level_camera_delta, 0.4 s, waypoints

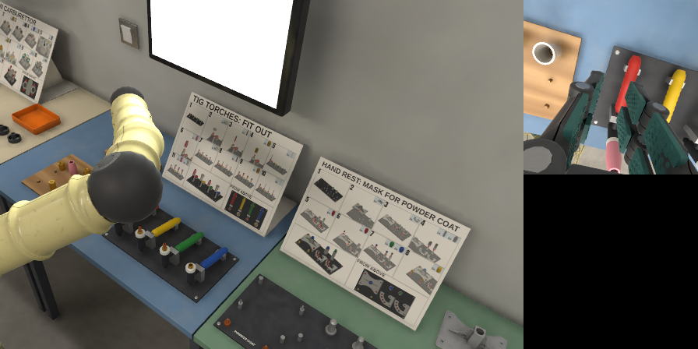R -278 872 994, 0 100 0, 82 0 -57, 27. Base. Camera 1026, 6 64 76, 100 -10 0

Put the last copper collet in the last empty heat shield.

R414514640501501500499 B500500500
